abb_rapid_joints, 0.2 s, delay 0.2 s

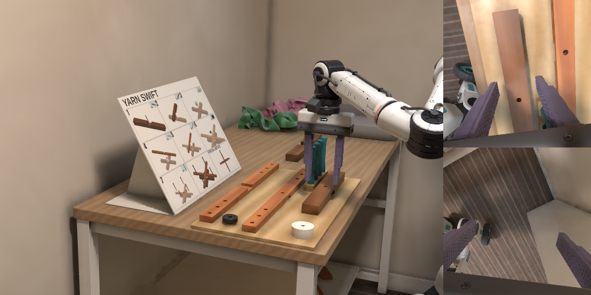R joints -10 121 23 99 122 -95 19, 386 -421 285, 0 0 -100, 0 -100 0, 128. L joints -53 52 66 125 76 -108 125, 202 518 67, 0 0 -100, 82 57 0, 58. Torso joints 305. Base. Camera -863 1502 512, 81 -52 -25, -54 -84 2
T_ROB_R: MoveAbsJ [-10.4,121.0,22.6,98.7,121.8,-94.5,19.1], vmax, fine, tool0;
T_ROB_R: g_MoveTo 128.0;
T_ROB_L: MoveAbsJ [-52.6,52.3,66.3,125.0,75.7,-108.1,124.6], vmax, fine, tool0;
T_ROB_L: g_MoveTo 58.4;
Set_torso [304.9];
Set_base [0.0,0.0,0.0];

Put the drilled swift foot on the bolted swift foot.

T_ROB_L: MoveAbsJ [-53.0,50.4,61.0,124.5,71.7,-103.4,123.5], vmax, fine, tool0;
Set_base [-0.2,0.0,0.0];
